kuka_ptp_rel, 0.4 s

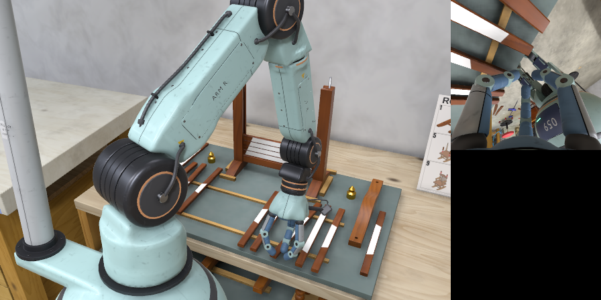R joints 22 41 121 -10 33 167, 267 -154 65, -37 1 -93, -93 -1 37, 24, tips 0 -20 146, 17 10 146, -18 10 146. Torso joints 302. Base. Camera -459 -393 787, 77 40 -50, 45 -89 -3

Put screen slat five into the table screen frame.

PTP_REL {A1 -0.12, A2 -1.38, A3 -1.69, A4 1.04, A5 0.82, A6 -27.16}
GRIP(24.3)
